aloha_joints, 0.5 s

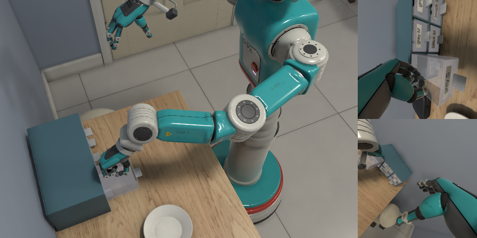R joints 128 3 -73 57 -105 101 -128, 415 14 297, 0 0 -100, 100 0 0, 63, tips 10 -8 81, 14 69 82, 3 70 83, -8 70 80, -19 69 68. L joints 95 26 -71 49 60 -68 -12, 533 193 97, 6 37 -93, -90 42 11, 2, tips 11 -21 72, 12 -38 73, 4 -28 48, -7 -27 43, -14 -26 39. Torso joints 259. Camera 555 582 842, -23 -52 -82, -92 40 0
[1.653, 0.461, -1.234, 0.847, 1.055, -1.194, -0.207, 0.03, 0.011, -0.021, 0.072, 0.012, -0.038, 0.073, 0.004, -0.028, 0.048, -0.007, -0.027, 0.043, -0.014, -0.026, 0.039, 2.241, 0.052, -1.265, 0.998, -1.833, 1.758, -2.238, 1.00, 0.010, -0.008, 0.081, 0.014, 0.069, 0.082, 0.003, 0.070, 0.083, -0.008, 0.070, 0.080, -0.019, 0.069, 0.068, 0.259]

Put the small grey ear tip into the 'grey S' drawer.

[1.647, 0.474, -1.234, 0.871, 1.053, -1.196, -0.197, 0.01, 0.011, -0.023, 0.072, 0.012, -0.037, 0.073, 0.004, -0.029, 0.048, -0.007, -0.027, 0.043, -0.014, -0.026, 0.039, 2.241, 0.051, -1.265, 0.998, -1.833, 1.758, -2.238, 1.00, 0.010, -0.008, 0.081, 0.014, 0.069, 0.082, 0.003, 0.070, 0.083, -0.008, 0.070, 0.080, -0.019, 0.069, 0.068, 0.259]
